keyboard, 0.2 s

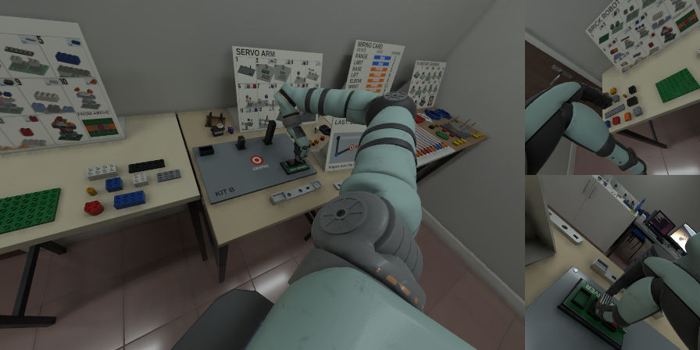R 210 409 450, 18 98 -7, 40 -14 -90, 5, tips 13 25 104, 13 49 105, 6 38 53. L -448 161 -24, 0 100 0, 75 0 -67, 81, tips 13 10 103, 18 -89 104, 3 -90 105. Base. Head -49 41. Camera 1262, 14 75 64, 98 -18 0

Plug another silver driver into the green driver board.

R> f2 i1 x5
